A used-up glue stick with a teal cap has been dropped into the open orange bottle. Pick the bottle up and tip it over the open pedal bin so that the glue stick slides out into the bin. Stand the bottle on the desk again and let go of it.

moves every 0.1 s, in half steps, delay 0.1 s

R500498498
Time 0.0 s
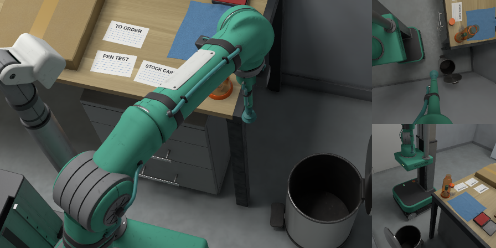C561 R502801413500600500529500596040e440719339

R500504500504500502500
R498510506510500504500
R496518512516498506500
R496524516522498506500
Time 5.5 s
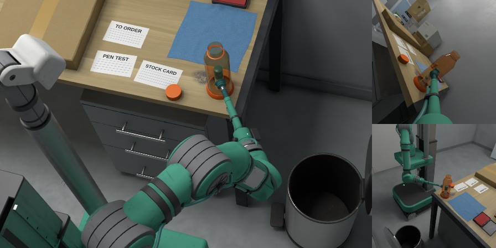C561 R484858472470500595550415516000e476771371

R500498502
hold
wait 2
R502486498500500502500
R506472494
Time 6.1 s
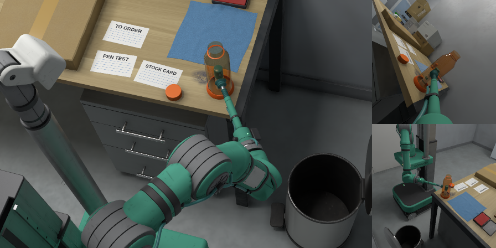C561 R484858472470500595550415516000e476771371

R516460488500500506500
R528456481498500512500
R545460469496500516500
R559466459494500522500
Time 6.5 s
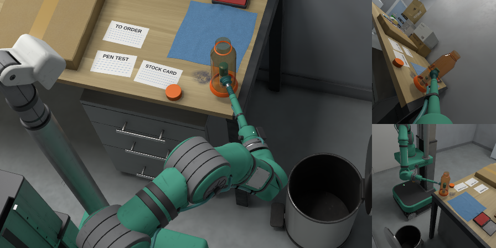C561 R489850468471500596555418517000e476766367

R571478449493502528500
R579490444491504532500
R577504443491502534500
R573516443491502534500
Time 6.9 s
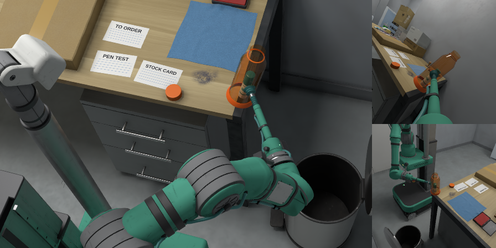C561 R505846456473500596572434520000e482763359

R565530443489504534500
R557540447489504534500
R547552451489502534500
R537564453491502534500
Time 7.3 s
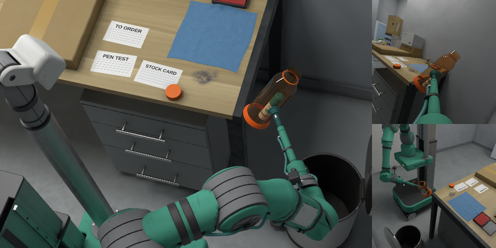C561 R519854444475500597587457523000e493769353

R525576456489502532500
R515584460489502532500
R505590466489502532500
R497594470489502532500
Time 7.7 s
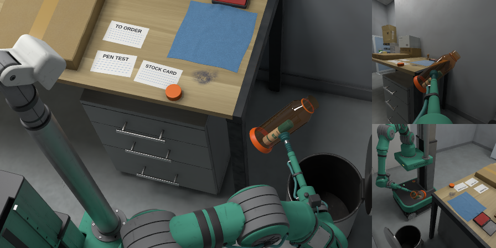C561 R524872434475501597595482525000e503782348

R493594474489502530500
R488596476489502530500
R484596480489502530500
R484596482491502530500
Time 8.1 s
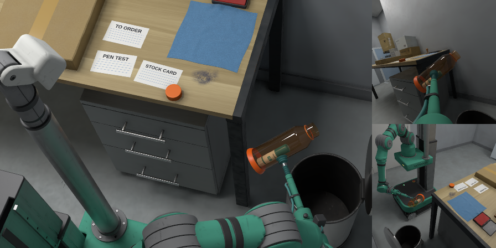C561 R522894428475503597597507524000e509798346

R484596484491502530500
R484596486489500530500
R486590488489500528500
R488580490490502526500
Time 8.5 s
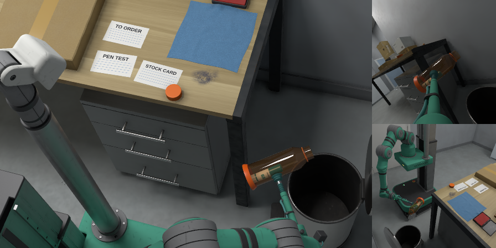C561 R519918424474503597591534523000e513823345

R490564492492502522500
R494548496494502518500
R496526498496502510500
hold
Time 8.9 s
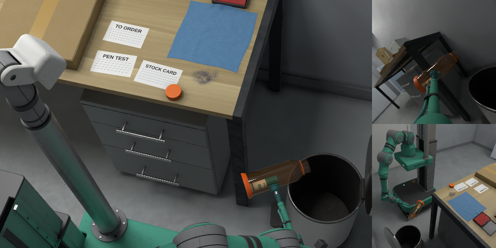C561 R517929423474504597586547521000e513832344

R498498500500500500500
hold
R500500500502500502500
R498516500500500510500
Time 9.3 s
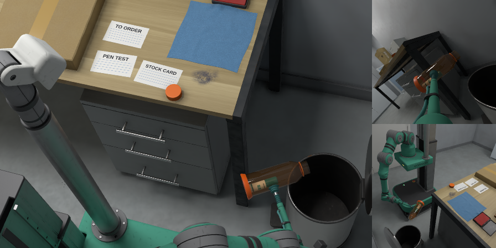C561 R517930423475505597586547520000e513833344

R498536498496500518500
R498546498494502524500
R500550500491502528500
R506544502491502532500
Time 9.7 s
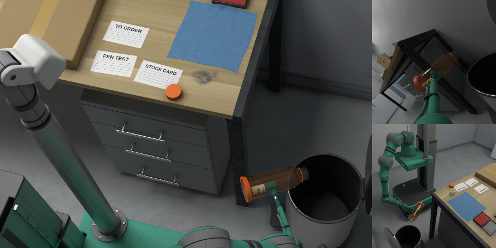C561 R517938422474504596578560519000e513841343

R510536502491502536500
R514526504491502536500
R518516506491502536500
R520506506491502534500
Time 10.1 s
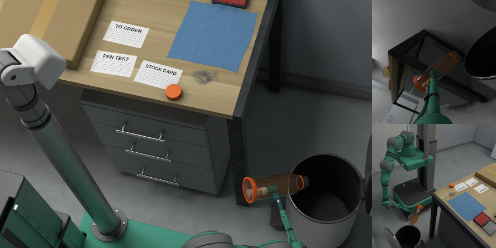C561 R520946423473503596558580514000e511851343

R520498506491502530500
R520494506494502526500
R518494506496502524500
R516492506496502520500
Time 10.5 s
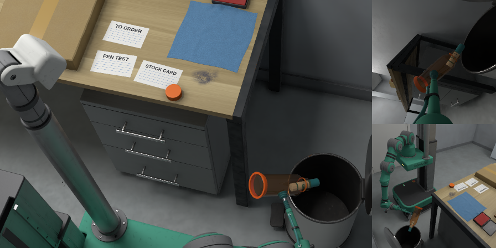C561 R524946424473502596539592509000e512854344

R514490504496502516500
R512490502498502514500
R508494502500502510500
R502496502
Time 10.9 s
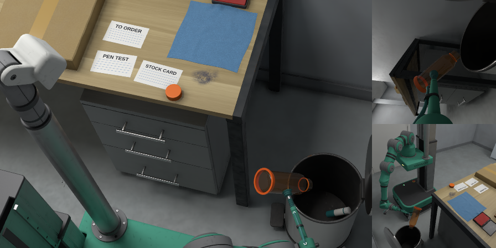C561 R528945425474502597527596506000e513854344

R500496500500500502500
hold
hold
R492500500502500494500
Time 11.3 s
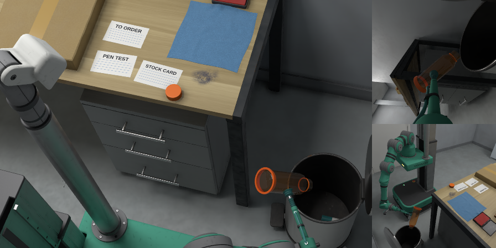C561 R528944425474502597526596505000e513854344

R486504498504500486500
R482506496504500482500
R480506494504500478500
R478502494507500472500
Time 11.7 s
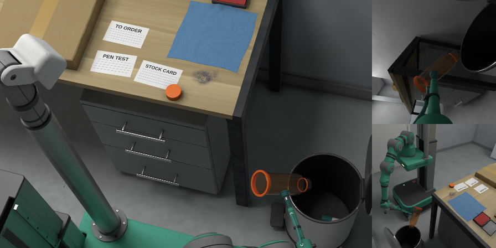C561 R525946425474502597537593508000e512854344

R474500492509498468500
R476494492509498466500
R478488494511498466500
R480478496511498464500
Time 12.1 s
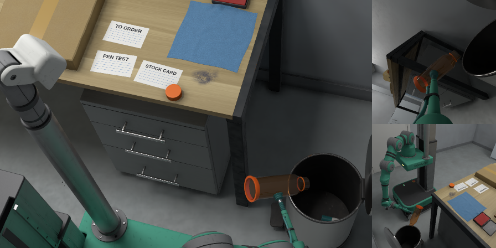C561 R520946423474504597559580513000e512851343

R484468496511498464500
R492454498511498466500
R494444500511498466500
R498430504511498466500
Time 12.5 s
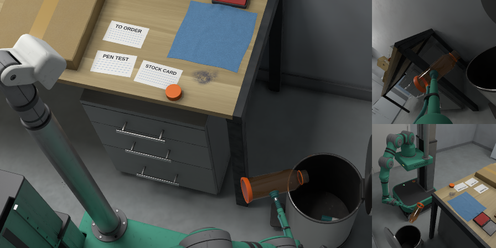C561 R517938422475504597578560518000e513843343

R504418506511498466500
R508408510513498466500
R512400512513498466500
R514396514513498468500
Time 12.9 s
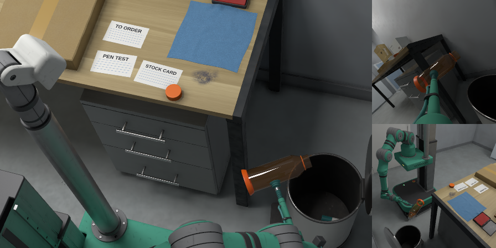C561 R518919424476505597591535521000e514825344

R514394516513498470500
R514396518513498470500
R514396520511498470500
R514396524511498470500
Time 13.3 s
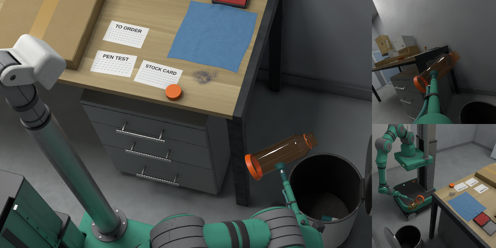C561 R522896427477503597597510523000e511804346

R511398526513498470500
R505398528513496470500
R501400532513496468500
R493404538513498466500
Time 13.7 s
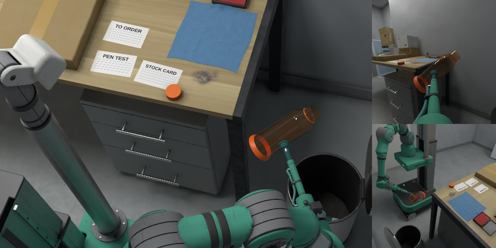C561 R524873433476502597596484524000e506786348

R483410544513498466500
R471420549513496466500
R461430551513496466500
R449444553511496466500
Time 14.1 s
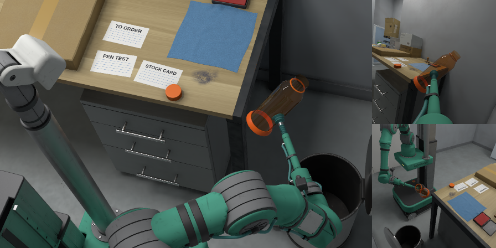C561 R519855443475500597588457523000e497771352

R439458557511496468500
R435472557511496470500
R433484555511496470500
R435492551509496472500
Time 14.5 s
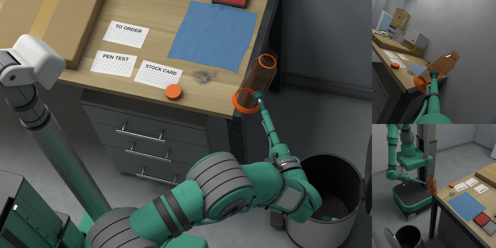C561 R506846456473500596574435520000e486763357

R437500547508496476500
R441508541506498478500
R447516535506498480500
R455520529504496484500
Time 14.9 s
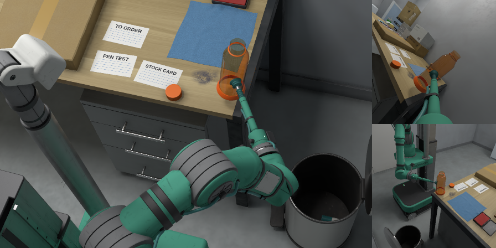C561 R493847466472500596559421517000e479762364

R464524525504498488500
R472526519504498490500
R480528514502498492500
R488526510
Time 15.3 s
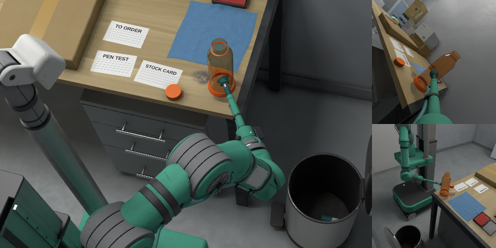C561 R485853471470499595552416516000e477767369

R492522506500500498500
R496518502
R498512500
hold
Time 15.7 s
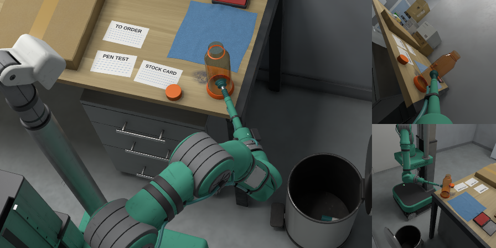C561 R484858472470500595550415515000e478770371

hold
R500500500498500500530
hold
hold
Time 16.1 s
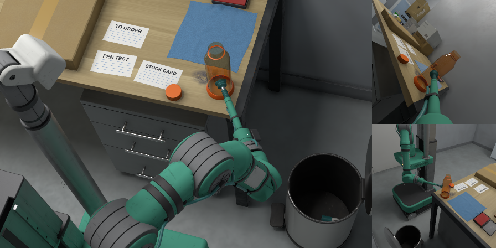C561 R484858472470500596550415516000e478771372

hold
hold
hold
R500498496
R504498484
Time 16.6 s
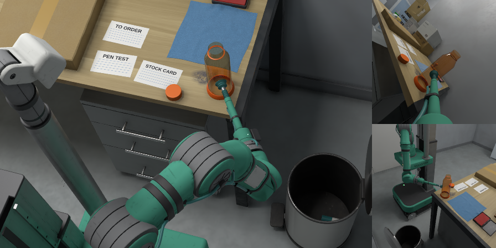C561 R484859472470500595550415516040e478771371

R509496468
R513492452
R517490442
R519488438
